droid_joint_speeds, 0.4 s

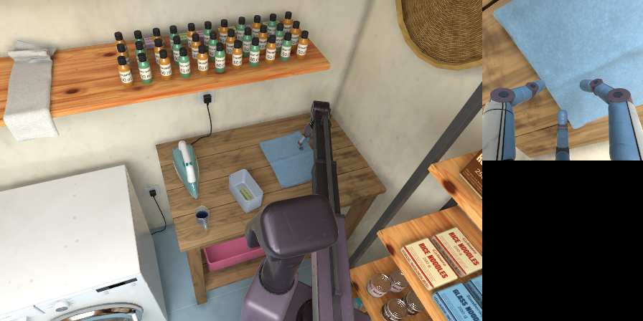R joints -20 209 206 0 -89 -62, 860 289 64, 2 1 -100, 15 99 1, 63, tips 0 -40 146, 34 20 147, -34 19 147. Torso joints 670. Camera -288 156 1250, 59 25 -77, 44 -90 4

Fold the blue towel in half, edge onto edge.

[0.08, -0.064, -0.064, 0.03, 0.07, 0.61, 0.56, 0.000, 0.000, 0.000, 0.000, 0.000, 0.000, 0.000, 0.000, 0.000, 0.000]
